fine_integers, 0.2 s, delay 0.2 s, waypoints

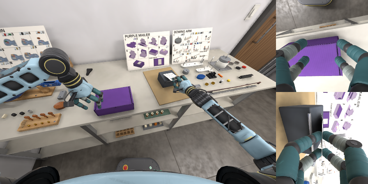R 605 -264 114, 94 25 -25, 24 7 97, 0, tips 18 -5 130, 19 7 130, -19 6 131, -19 -6 130. L 368 211 178, -3 -14 -99, 0 99 -14, 51, tips 18 33 131, 19 -33 131, -19 -33 131, -19 33 131. Base. Head 0 50. Camera 129 0 549, 64 0 -77, 0 -100 0
60504,-26354,11399,12228,16069,12426,0,1831,-512,13010,1857,656,13018,-1857,564,13062,-1857,-600,12994,36783,21138,17779,24,-31046,2257,5065,1842,3342,13128,1857,-3344,13131,-1857,-3283,13117,-1857,3336,13104,0,0,0,-16,8734

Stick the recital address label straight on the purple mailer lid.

59004,-26852,16899,12183,16174,12447,17,1831,398,12598,1857,-732,12304,-1857,-895,12322,-1857,739,12298,36873,21140,17736,22,-31041,2256,5025,1841,3416,13084,1857,-3305,13128,-1857,-3271,13124,-1857,3311,13063,-1,4,4,-50,8739
